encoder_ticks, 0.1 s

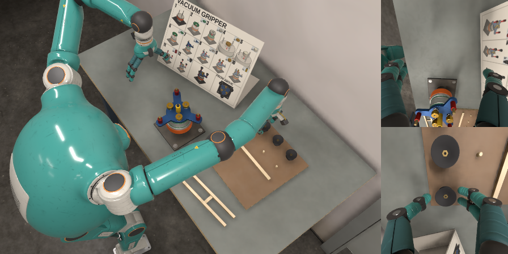R joints 114 35 -88 33 -76 88 16, 683 -175 48, 0 0 -100, -99 -11 0, 51, tips 0 -35 145, 12 33 147, -12 34 147. L joints 126 85 -81 125 -65 91 72, 385 218 163, -1 0 -100, 100 9 -1, 126, tips 0 84 140, 12 -83 141, -12 -83 141. Torso joints 416. Base. Camera 63 -672 1284, 25 44 -86, 87 -50 0
3346,2442,1047,2427,1181,3046,2235,51,0,-35,145,12,33,147,-12,34,147,3485,3018,1127,3474,1309,3080,2871,126,0,84,140,12,-83,141,-12,-83,141,416,0,0,2048

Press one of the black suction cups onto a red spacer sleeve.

3341,2440,1046,2426,1180,3040,2234,52,0,-35,145,12,34,146,-12,34,147,3485,3018,1127,3473,1309,3080,2871,126,0,84,141,12,-82,142,-12,-83,142,416,0,0,2048
